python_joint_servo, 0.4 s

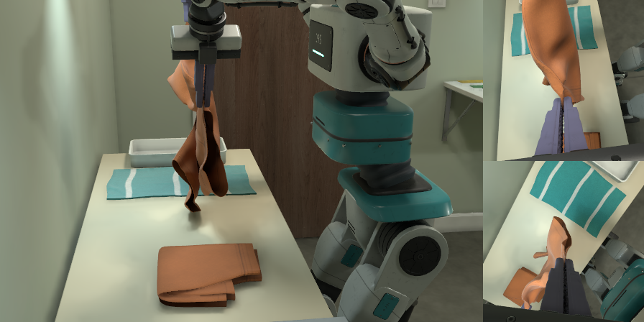R joints 149 14 -124 71 -30 97 111, 432 -91 1227, -1 4 -100, -92 -39 -1, 2. L joints 138 50 -125 107 -41 66 -47, 424 142 1080, 2 -48 -88, -100 -4 0, 4. Torso joints 343. Base. Camera 512 1385 1344, -13 -94 -30, -99 13 0
right.servo_j([2.606, 0.239, -2.173, 1.247, -0.532, 1.699, 1.937])
right.gripper.move(0.002)
left.servo_j([2.409, 0.877, -2.187, 1.865, -0.720, 1.147, -0.813])
left.gripper.move(0.004)
torso.move(0.343)
base.move(0.000, 0.000, 0.000)

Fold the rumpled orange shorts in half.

right.servo_j([2.591, 0.347, -2.141, 1.323, -0.555, 1.658, 2.183])
right.gripper.move(0.001)
left.servo_j([2.493, 0.721, -2.162, 1.718, -0.699, 1.357, -0.786])
left.gripper.move(0.006)
